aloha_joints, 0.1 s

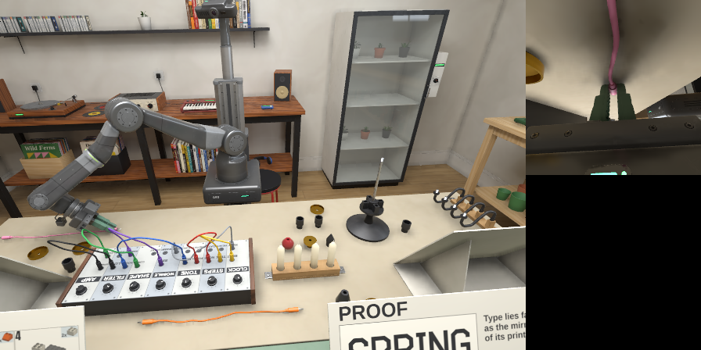R joints 56 71 47 21 102 28, 360 -435 18, -5 71 -71, -100 -7 0, 10. Torso joints 455. Base. Camera 1167 92 668, -87 4 -49, 5 100 -2
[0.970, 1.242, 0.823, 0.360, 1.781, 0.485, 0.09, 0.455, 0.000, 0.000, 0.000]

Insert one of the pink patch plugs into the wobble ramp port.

[0.967, 1.185, 0.825, 0.338, 1.801, 0.487, 0.00, 0.455, 0.000, 0.000, 0.000]
